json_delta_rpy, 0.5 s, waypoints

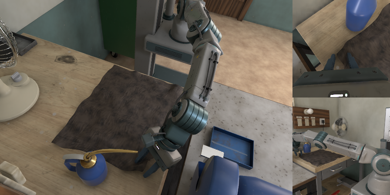R 133 -802 17, -31 -43 -85, -81 59 0, 39. Camera 162 -979 590, -16 59 -79, 93 37 8

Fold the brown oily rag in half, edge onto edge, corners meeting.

{"arm": {"position": {"x": -12.2, "y": 8.9, "z": -2.2}, "rotation": {"roll": 0.2, "pitch": -0.5, "yaw": 0.3}, "grip": 0.07}}
